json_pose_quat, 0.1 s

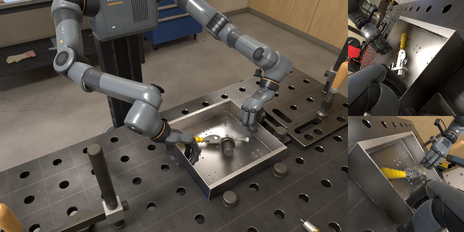R 727 -101 40, 31 1 -95, 0 100 1, 16, tips 17 30 124, 25 63 125, 6 63 125, -14 63 121. L 724 195 44, 32 0 -95, 0 100 0, 16, tips 17 -31 123, 25 -63 125, 6 -63 125, -14 -64 121. Camera 1158 -381 691, -64 37 -67, 50 87 0
{"right": {"position": [0.727, -0.101, 0.040], "rotation": [0.158, -0.001, 0.987, 0.003], "gripper": 0.016, "thumb": [0.017, 0.030, 0.124], "index": [0.025, 0.063, 0.125], "middle": [0.006, 0.063, 0.125], "ring": [-0.014, 0.063, 0.121]}, "left": {"position": [0.724, 0.195, 0.044], "rotation": [0.161, -0.001, 0.987, 0.001], "gripper": 0.016, "thumb": [0.017, -0.031, 0.123], "index": [0.025, -0.063, 0.125], "middle": [0.006, -0.063, 0.125], "ring": [-0.014, -0.064, 0.121]}}

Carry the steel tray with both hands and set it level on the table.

{"right": {"position": [0.727, -0.101, 0.041], "thumb": [0.017, 0.031, 0.123], "index": [0.025, 0.064, 0.125], "ring": [-0.014, 0.064, 0.121]}, "left": {"position": [0.724, 0.196, 0.043], "thumb": [0.017, -0.030, 0.123], "index": [0.025, -0.064, 0.125], "middle": [0.006, -0.064, 0.125], "ring": [-0.015, -0.064, 0.121]}}
